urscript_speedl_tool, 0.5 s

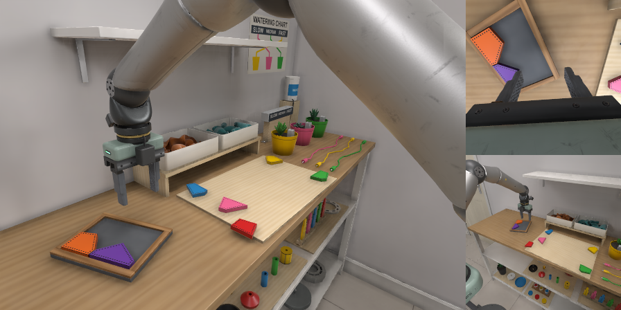R -192 296 523, 0 100 0, 62 0 79, 68. Base. Camera 401, 1 36 93, 100 -3 0

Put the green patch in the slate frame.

speedl(in_tool([-0.068, 0.200, 0.000, 0.00, 0.00, 0.64]), a=5)
rq_move(97)
set_base([0.000, 0.000, 0.000])
